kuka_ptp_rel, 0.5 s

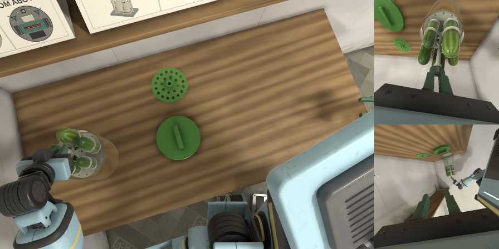R joints 48 71 -35 118 149 -49 -80, 400 -188 268, 7 99 -14, -100 7 0, 38. L joints 137 117 -79 99 91 -95 -15, 266 691 344, 53 4 -84, -6 100 1, 11. Torso joints 455. Base. Camera 184 353 1118, 19 0 -98, 0 -100 0

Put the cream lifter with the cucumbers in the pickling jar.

R: PTP_REL {A1 -0.04, A2 0.03, A3 0.02, A4 0.01, A5 0.05, A6 -0.01, A7 -0.05}
L: PTP_REL {A1 1.96, A2 7.85, A3 -15.71, A4 4.37, A5 -3.33, A6 13.61, A7 -3.51}
L: GRIP(0.0)
